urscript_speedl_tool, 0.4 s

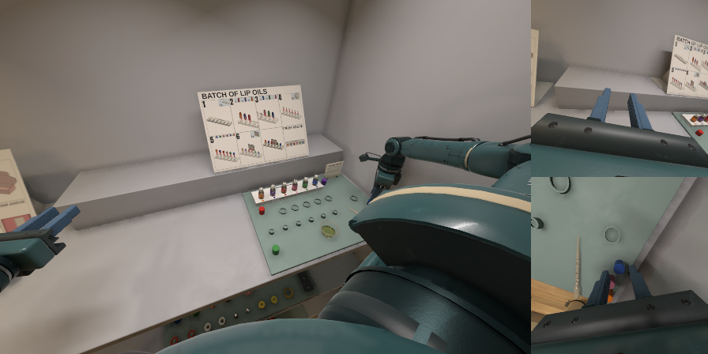R 422 475 501, 0 100 0, 52 0 86, 34. L -435 292 251, -12 14 98, 99 0 13, 32. Base. Head -37 38. Camera 536, 0 61 79, 100 0 0

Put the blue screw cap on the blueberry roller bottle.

speedl(in_tool([0.000, -0.001, 0.006, 0.00, -0.01, -0.01]), a=5) # right
rq_move(175) # right
speedl(in_tool([0.000, 0.000, 0.000, 0.00, 0.00, 0.00]), a=5) # left
rq_move(181) # left
set_base([0.000, 0.000, 0.000])
set_head([0.00, 0.00])
